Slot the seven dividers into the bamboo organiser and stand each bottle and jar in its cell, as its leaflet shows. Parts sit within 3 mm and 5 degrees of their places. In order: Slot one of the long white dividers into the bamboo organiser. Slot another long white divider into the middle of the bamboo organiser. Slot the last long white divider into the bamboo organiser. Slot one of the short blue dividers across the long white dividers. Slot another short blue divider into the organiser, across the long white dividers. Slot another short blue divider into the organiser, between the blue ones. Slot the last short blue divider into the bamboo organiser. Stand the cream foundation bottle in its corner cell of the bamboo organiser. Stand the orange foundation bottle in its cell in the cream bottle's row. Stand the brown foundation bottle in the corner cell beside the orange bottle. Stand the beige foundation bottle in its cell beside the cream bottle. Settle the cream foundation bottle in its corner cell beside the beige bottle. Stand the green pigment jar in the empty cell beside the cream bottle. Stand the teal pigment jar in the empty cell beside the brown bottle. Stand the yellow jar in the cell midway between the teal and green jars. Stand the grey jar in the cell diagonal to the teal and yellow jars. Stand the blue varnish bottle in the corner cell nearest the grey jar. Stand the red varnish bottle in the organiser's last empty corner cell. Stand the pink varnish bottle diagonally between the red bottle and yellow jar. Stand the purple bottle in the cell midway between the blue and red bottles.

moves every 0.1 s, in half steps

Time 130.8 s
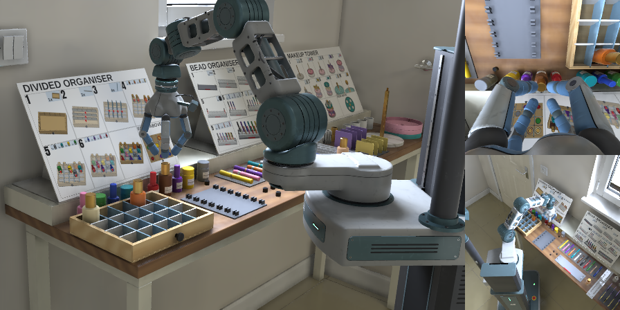C516 R459617640500600499401500490032t500475657i525500657m500525657r475500657e504524590

R505516513
R503510505
R501502502
hold
hold
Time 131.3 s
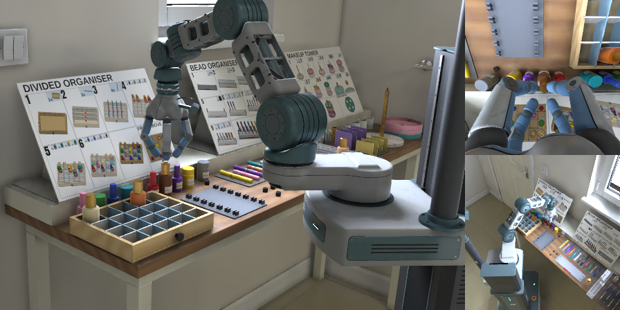C516 R460618641500600500401500490032t500475657i525500657m500525657r475500657e504525591

hold
R499508494t500497500i503500500m500502500r497500500
R497518490
R498532492m500502500
R499542498
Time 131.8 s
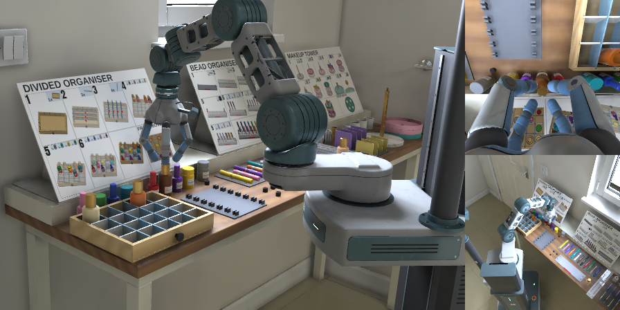C516 R459622639500600500401500490036t500472657i527500657m500527657r472500657e503525591

R501536502
R501522502
R500510500
hold
